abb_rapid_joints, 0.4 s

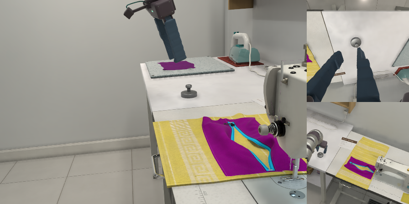R joints 22 22 7 12 1 16 0, 690 -359 150, 31 -9 -95, 56 82 11, 48. Torso joints 230. Camera -78 -930 288, 72 63 -30, 64 -76 -7
MoveAbsJ [22.1,21.7,6.7,12.4,0.8,15.6,-0.1], vmax, fine, tool0;
g_MoveTo 47.7;
Set_torso [230.0];

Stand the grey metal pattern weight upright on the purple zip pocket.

MoveAbsJ [20.4,25.5,6.1,9.2,3.2,15.2,2.9], vmax, fine, tool0;
